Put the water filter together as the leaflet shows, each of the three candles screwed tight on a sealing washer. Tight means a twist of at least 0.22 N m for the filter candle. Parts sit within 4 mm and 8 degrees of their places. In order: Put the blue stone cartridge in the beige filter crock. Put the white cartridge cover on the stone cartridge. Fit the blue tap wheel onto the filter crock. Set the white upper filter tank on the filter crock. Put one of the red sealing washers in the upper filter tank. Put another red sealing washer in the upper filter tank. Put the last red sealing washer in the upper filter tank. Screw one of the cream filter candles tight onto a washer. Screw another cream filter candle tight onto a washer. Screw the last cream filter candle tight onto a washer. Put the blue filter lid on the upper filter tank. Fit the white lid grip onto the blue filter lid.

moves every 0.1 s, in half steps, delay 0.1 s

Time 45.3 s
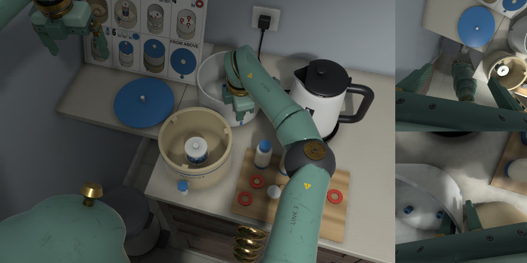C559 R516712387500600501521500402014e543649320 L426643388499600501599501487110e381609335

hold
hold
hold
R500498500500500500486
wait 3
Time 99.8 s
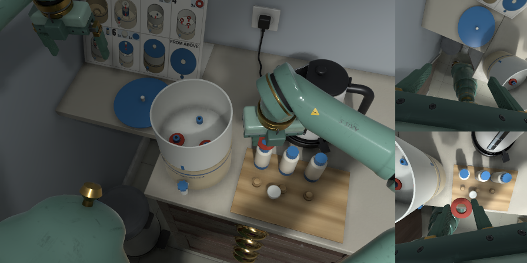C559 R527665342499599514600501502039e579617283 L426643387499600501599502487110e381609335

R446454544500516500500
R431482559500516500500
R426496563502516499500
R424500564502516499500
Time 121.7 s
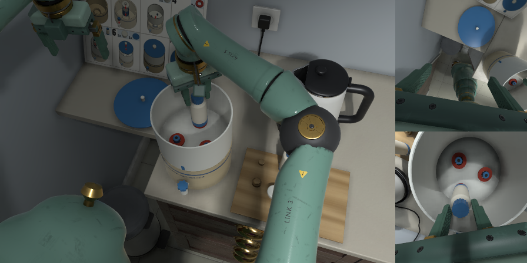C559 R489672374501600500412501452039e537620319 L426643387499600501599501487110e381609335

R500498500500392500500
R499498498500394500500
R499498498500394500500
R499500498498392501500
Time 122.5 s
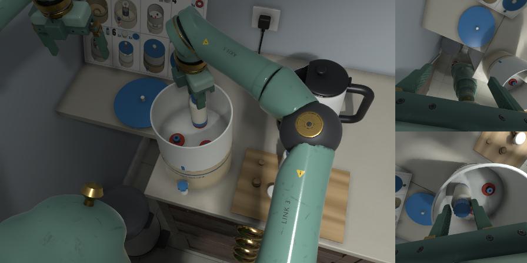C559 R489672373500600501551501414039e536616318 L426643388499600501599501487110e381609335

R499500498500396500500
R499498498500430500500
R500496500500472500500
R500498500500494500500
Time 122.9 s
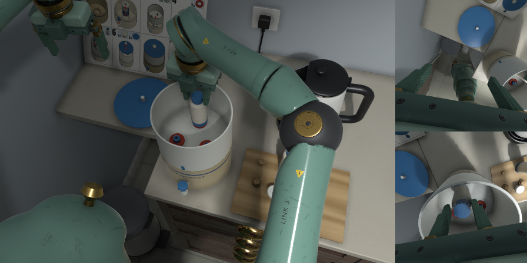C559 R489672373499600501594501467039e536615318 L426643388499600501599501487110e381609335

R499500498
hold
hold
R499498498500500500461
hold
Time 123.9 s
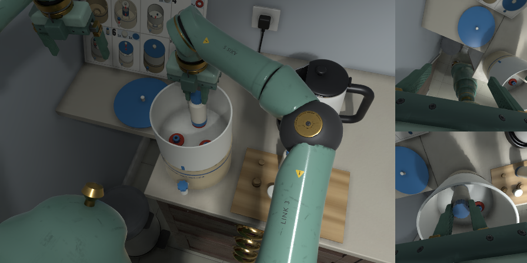C559 R489671373499600501595501470029e536615318 L426643387499600501599502487110e381609335

R499500498500550500500
R499502498500580500500
R497502499500592500500
R497502499500594500500
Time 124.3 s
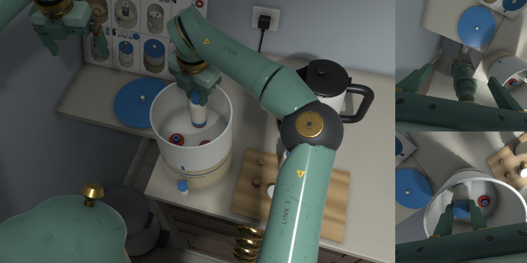C559 R489672373499600501574501433029e536615318 L426643387499600501599502487110e381609335

R497502499500592500500
R497502499500592500500
R497502499498594501500
R498502501498594501500
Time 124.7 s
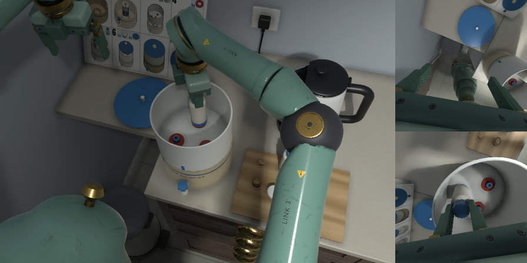C559 R489672373500600501514501401029e536616318 L426643387499600501599502487110e381609335

R497502499500592500500
R497502499500592500500
R497502499500594500500
R497502499500594500500
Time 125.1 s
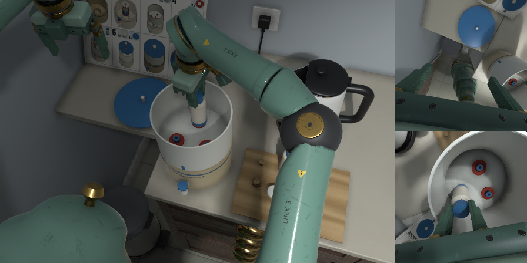C559 R489672374501600501447501415029e536617318 L426643387499600501599502487110e381609335

R497500499500594500500
R497500499500592500500
R497502499500592500500
R497502499500594500500
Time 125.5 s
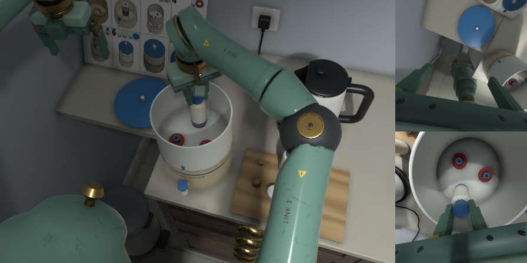C559 R489672374501600500405501469029e536618319 L426643387499600501599502487110e381609335

R498502501500594500500
R498502501500594500500
R498502501500592500500
R497502499500592500500
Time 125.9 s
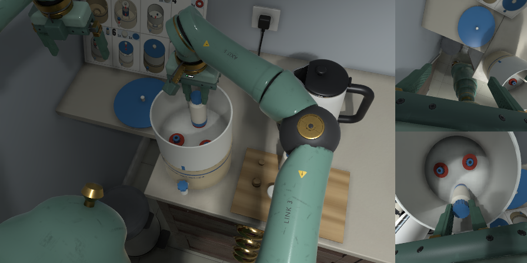C559 R489672374501600499407501537029e536619319 L426643387499600501599502487110e381609335

R497502499500594500500
R499502498500594500500
R499502498500592500500
R498502501500592500500
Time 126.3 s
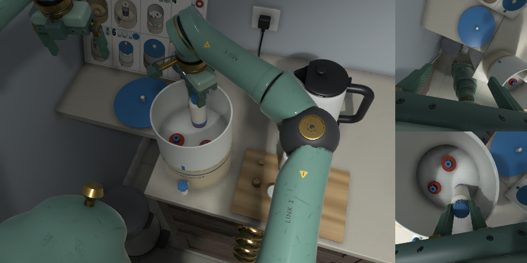C559 R489672374500600499453501588029e537621320 L426643387499600501599501487110e381609335

R497500499500594500500
R499502498500594500500
R499502498500594500500
R500502500500592500500
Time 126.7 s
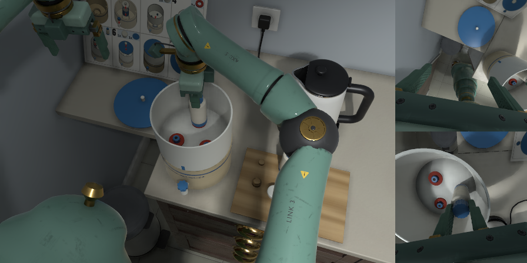C559 R489672374500600499521501598029e537623320 L426643388499600501599501487110e381609335

R499500498500592500500
R499500498500580500500
R500500500500544500500
hold
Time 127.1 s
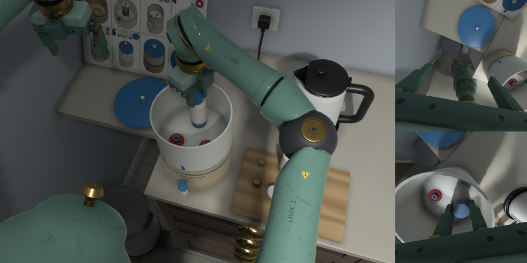C559 R489672374499600499573501568029e537625321 L426643388499600501599502487110e381609335

hold
hold
R499500498500500500515
R499500498500500500510
hold
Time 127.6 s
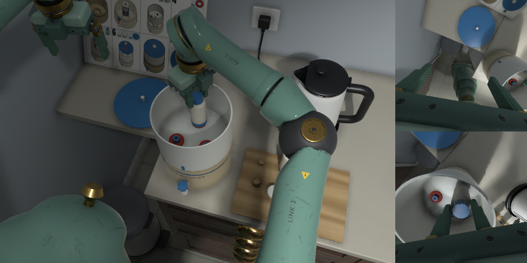C559 R489672373499600499574501567044e537626321 L426643387499600501599501487110e381609335

R500500500
R500500500500482500500
R499500498500442500500
R499498498500408500500
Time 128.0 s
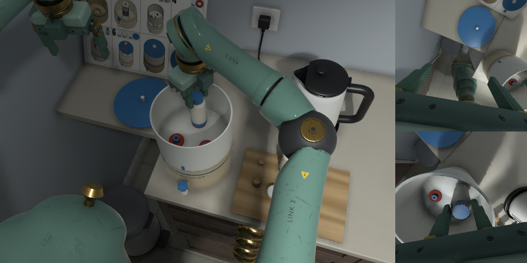C559 R489672374499600499567501575039e537626321 L426643387499600501599501487110e381609335

R499498498500394500500
R499498498500392500500
R499500498501392502500
R499498498501392502500
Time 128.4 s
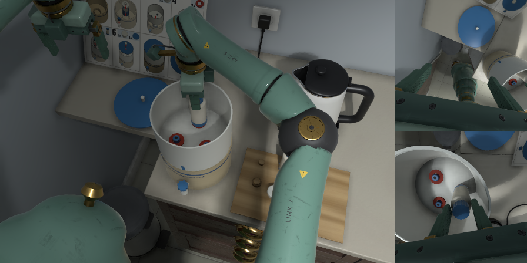C559 R489672374500600499495501600039e537623320 L426643387499600501599501487110e381609335

R502498499502392499500
R502498499502394499500
R500498500500394500500
R500500500500392500500
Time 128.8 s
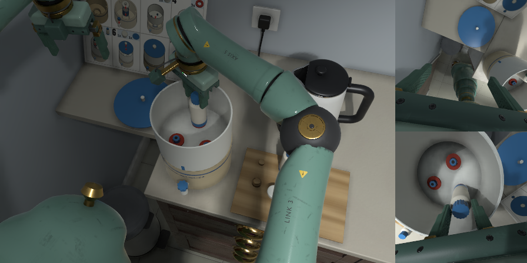C559 R489672374500600499425501566039e537620319 L426643387499600501599501487110e381609335

R499500498500392500500
R501498497500392500500
R501498497500392500500
R499498498500392500500
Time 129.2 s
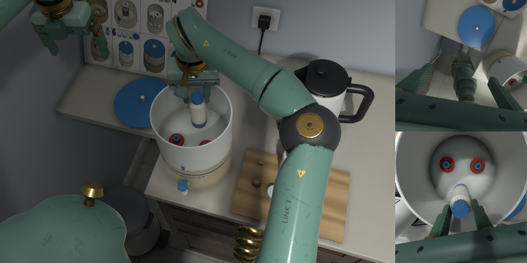C559 R489672374501600500400501491039e536618319 L426643388499600501599501487110e381609335

R500498500500392500500
R500498500500394500500
R500498500500394500500
R499498498500392500500
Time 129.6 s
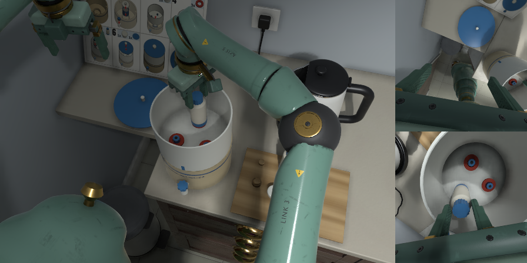C559 R489672374501600500438501422039e536616318 L426643388499600501599501487110e381609335

R501500497500392500500
R502500499500392500500
R500498500500392500500
R500498500500392500500
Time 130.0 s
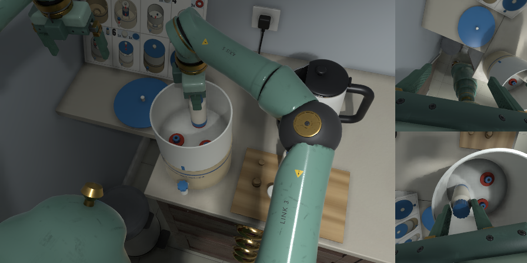C559 R489672374501600501513501401039e535615318 L426643387499600501599501487110e381609335

R499498498498392501500
R499498498498394501500
R500498500500394500500
R499500498500408500500
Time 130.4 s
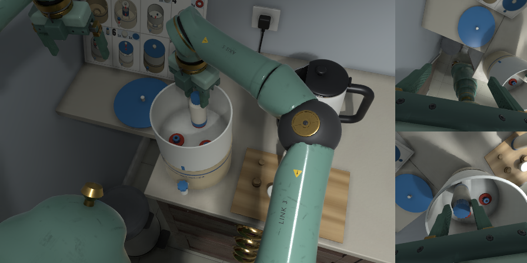C559 R489672373500600501581501441039e535614318 L426643388499600501599501487110e381609335

R501498497500450500500
R501498497500486500500
hold
R499498498500500500461
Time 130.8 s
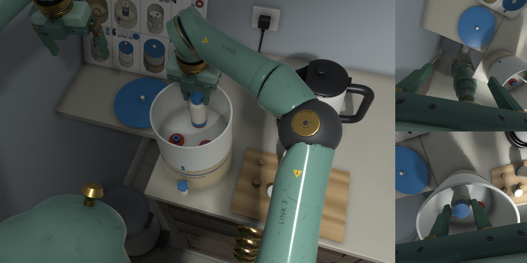C559 R489672373499600501595501470039e535613317 L426643387499600501599501487110e381609335

hold
hold
hold
hold
hold
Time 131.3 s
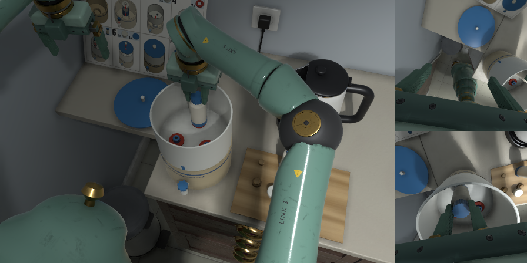C559 R489672373499600501595501470029e535613317 L426643388499600501599502487110e381609335

R499500498500512500500
R499500498500538500500
R499502498500560500500
R499502498500568500500
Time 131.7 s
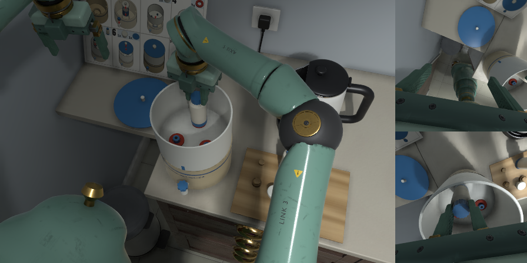C559 R489672373499600501588501453029e535613317 L426643387499600501599502487110e381609335

R499502498500570500500
R499502498500570500500
R499502498500570500500
R499502498500570500500
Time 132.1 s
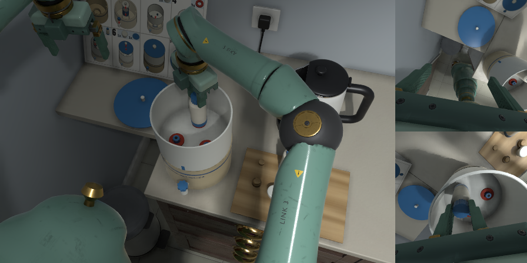C559 R489672373500600501553501415029e535614317 L426643387499600501599502487110e381609335

R499502498500570500500
R499502498500570500500
R499502498500570500500
R499500498500570500500
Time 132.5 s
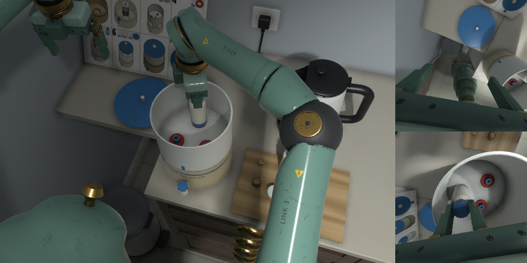C559 R489672373500600501503501400029e536614318 L426643387499600501599501487110e381609335

R499502498500570500500
R499502498500570500500
R499500498500570500500
R499500498500570500500
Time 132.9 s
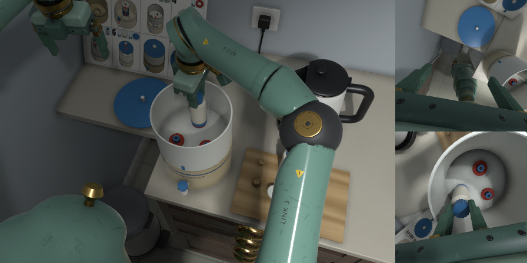C559 R489672374501600501453501412029e536615318 L426643387499600501599501487110e381609335

R499502498500570500500
R499502498500570500500
R499500498500570500500
R499500498500570500500
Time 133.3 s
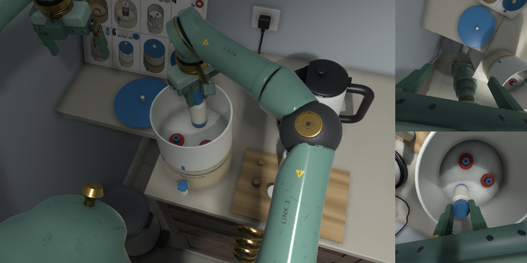C559 R489672374501600500415501448029e536616318 L426643387499600501599501487110e381609335

R499502498500570500500
R499502498500570500500
R499500498500570500500
R499500498500568500500
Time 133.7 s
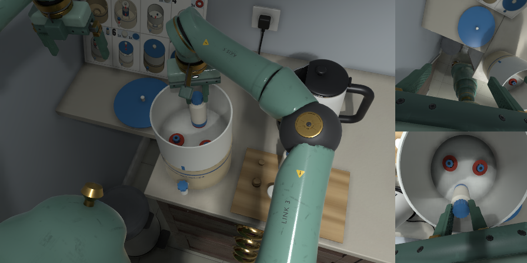C559 R489672374501600500400501497029e536616318 L426643387499600501599501487110e381609335

R499502498500568500500
R499502498500570500500
R499500498500570500500
R499500498500570500500
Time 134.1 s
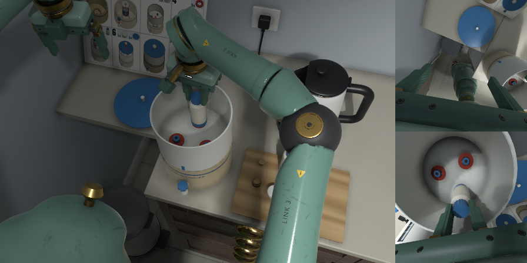C559 R489672374501600499412501547029e536617319 L426643387499600501599501487110e381609335

R499500498500570500500
R499500498500570500500
R499502498500570500500
R499502498500570500500
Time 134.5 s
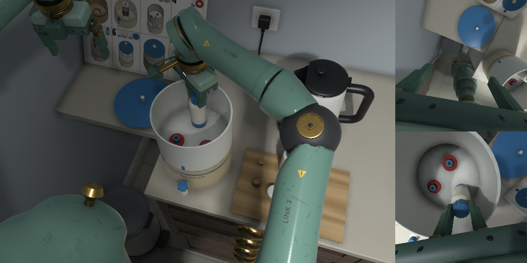C559 R489672374500600499448501585029e536618319 L426643388499600501599501487110e381609335

R499500498500570500500
R499500498500570500500
R499500498500570500500
R499502498500568500500
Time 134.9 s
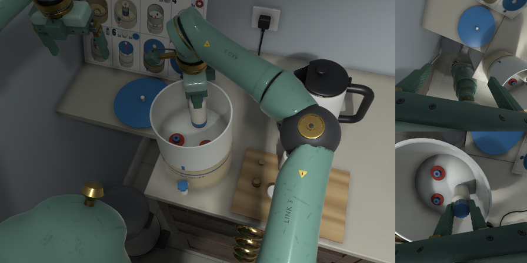C559 R489672374500600499497501600029e537619319 L426643388499600501599501487110e381609335

R499500498500568500500
R499500498500570500500
R499502498500570500500
R499502498500570500500
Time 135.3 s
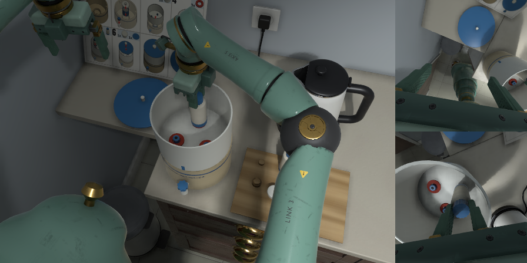C559 R489672374499600499547501588029e537621319 L426643388499600501599501487110e381609335

R499500498500560500500
R499500498500532500500
hold
hold
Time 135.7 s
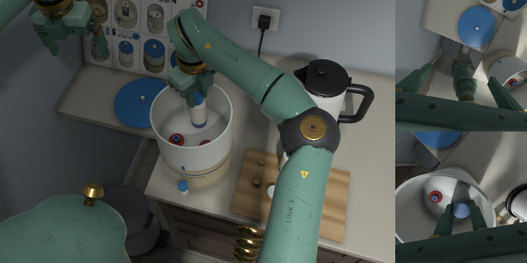C559 R489672373499600499574501567029e537622320 L426643388499600501599501487110e381609335

R499500498500500500514
R499500498500500500510
R500500500500498500500
R500500500500464500500
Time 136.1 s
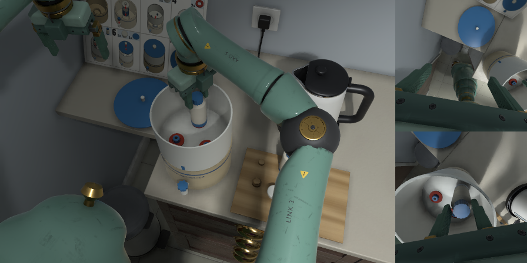C559 R489672373499600499574501567039e537622320 L426643387499600501599501487110e381609335

R499500498500422500500
R499498498500398500500
R499498498500392500500
R502498499502392499500
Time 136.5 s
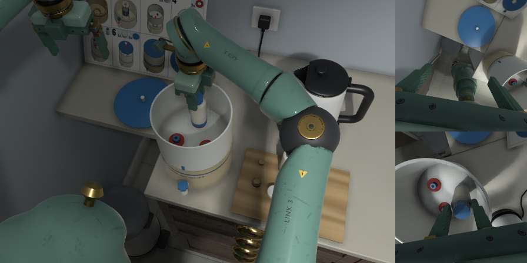C559 R489673374500600499525501597039e537621320 L426643387499600501599501487110e381609335

R499498498501392502500
R500498500500392500500
R500498500500392500500
R499498498500392500500
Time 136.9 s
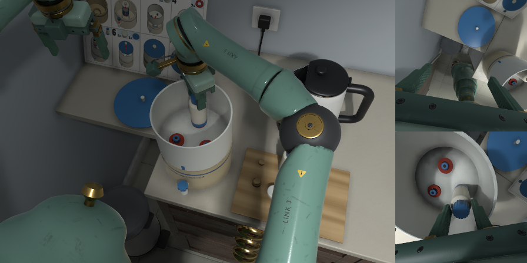C559 R489673374500600499447501585039e536618319 L426643387499600501599502487110e381609335

R499498498500394500500
R499498498500394500500
R502500499500392500500
R500498500501392502500
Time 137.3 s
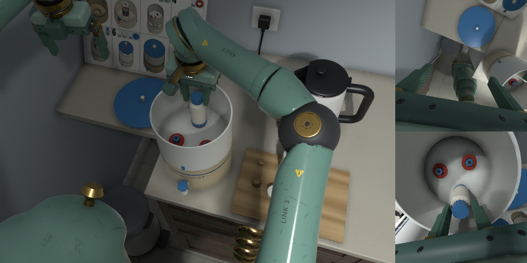C559 R489672374501600499402501521039e536617319 L426643387499600501599501487110e381609335

R500498500501392502500
R502498499500392500500
R502498499500392500500
R499498498500392500500
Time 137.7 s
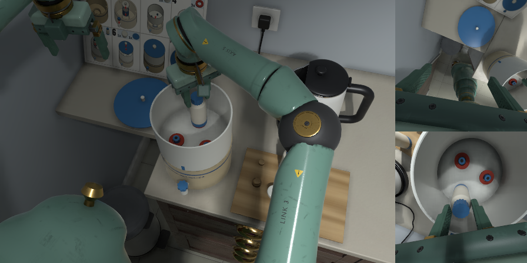C559 R489672374501600500417501444039e535615318 L426643387499600501599501487110e381609335

R501500497500392500500
R501500497500394500500
R500498500500394500500
R500498500500392500500
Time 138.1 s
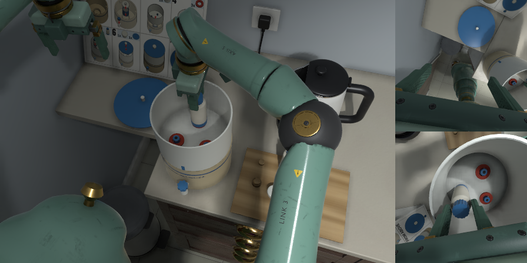C559 R489672373501600501483501401039e535614318 L426643387499600501599501487110e381609335

R499500498500392500500
R499500498500392500500
R501498497500392500500
R502498499500394500500
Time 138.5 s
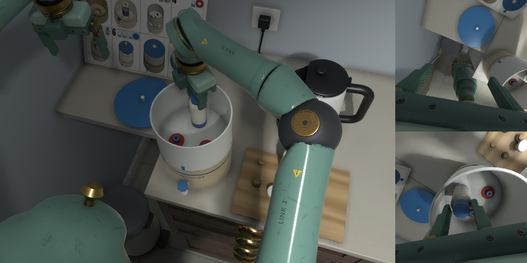C559 R489673373500600501560501420039e535613317 L426643387499600501599501487110e381609335

R500498500500396500500
R498498501500428500500
R499498498500470500500
hold
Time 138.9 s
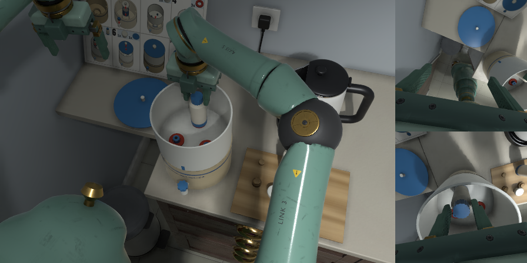C559 R489672373499600501595501469039e535613317 L426643388499600501599501487110e381609335

hold
R500500500500502500461
hold
hold
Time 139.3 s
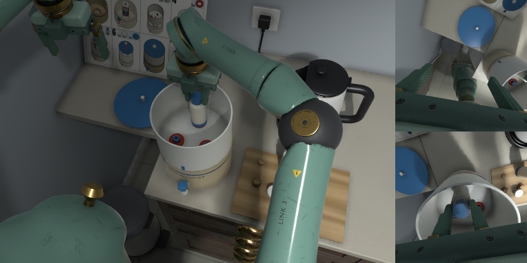C559 R489672373499600501595501470029e535613317 L426643387499600501599501487110e381609335

hold
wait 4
R499500498500520500500
R499500498500544500500
R499500498500556500500
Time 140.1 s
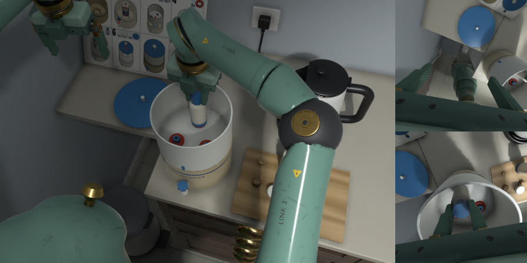C559 R489672373499600501592501460029e535613317 L426643387499600501599501487110e381609335

R499502498500558500500
R499502498500558500500
R499500498500558500500
R499500498500558500500
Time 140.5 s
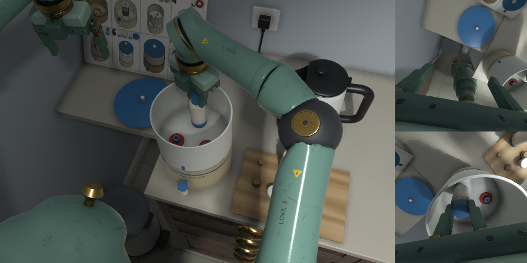C559 R489672373500600501566501425029e535613317 L426643387499600501599502487110e381609335

R499502498500556500500
R499502498500558500500
R499500498500558500500
R499500498500558500500
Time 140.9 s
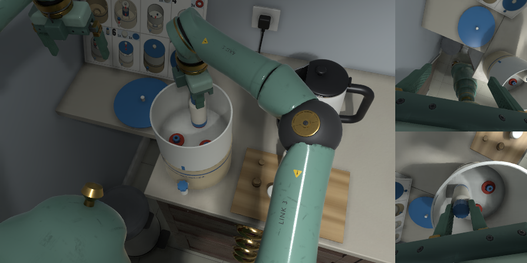C559 R489672373500600501528501404029e535613317 L426643387499600501599502487110e381609335

R499500498500558500500
R499502498500558500500
R499502498500558500500
R499500498500558500500
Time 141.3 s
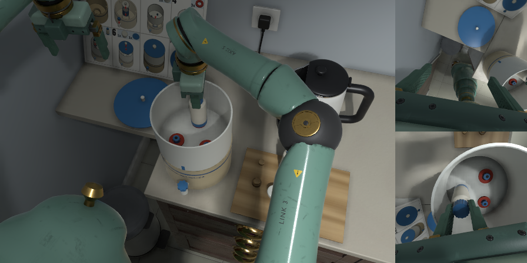C559 R489672373501600501485501401029e535614318 L426643387499600501599502487110e381609335

R499500498500558500500
R499502498500558500500
R499502498500558500500
R499502498500558500500
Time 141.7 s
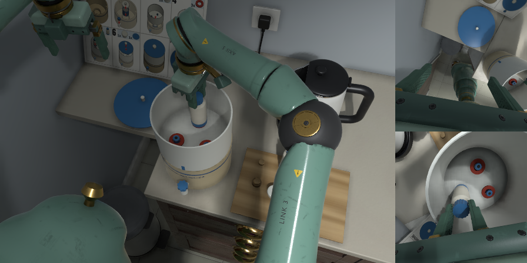C559 R489672374501600500445501417029e535614318 L426643387499600501599501487110e381609335

R500500500500558500500
R500500500500558500500
R500500500500558500500
R500502500500558500500
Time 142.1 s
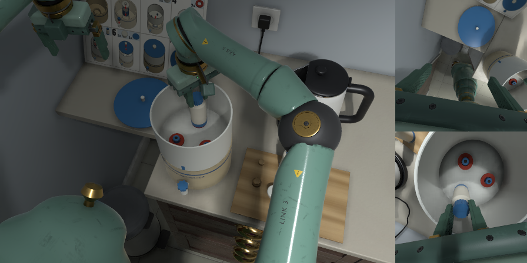C559 R489673374501600500415501448029e535615318 L426643387499600501599501487110e381609335

R500502500500558500500
R500500500500558500500
R500500500500558500500
R500502500500558500500
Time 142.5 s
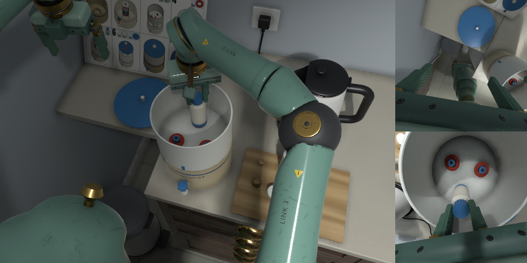C559 R489673374501600499401501489029e535615318 L426643387499600501599501487110e381609335

R500502500500558500500
R500500500500558500500
R500502500500556500500
R500502500500544500500
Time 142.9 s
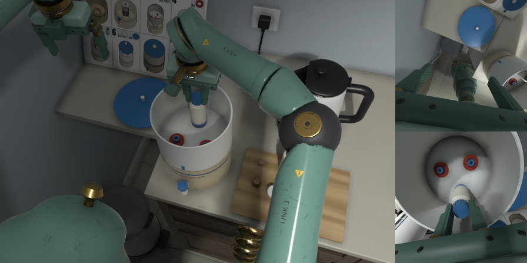C559 R489673374501600499405501531029e536616318 L426643387499600501599501487110e381609335

R500500500500486500500
hold
hold
hold
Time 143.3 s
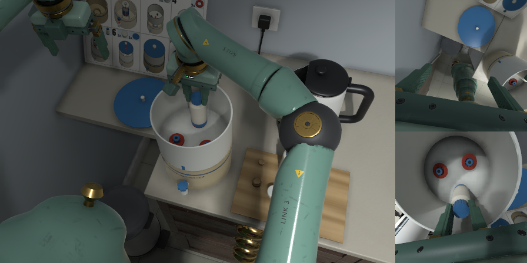C559 R489673374501600499405501531029e536616318 L426643387499600501599501487110e381609335

hold
R500500500500502500500
R500500500500506500500
R500502500500512500500
R500504500500514500500
R500504500500516500500
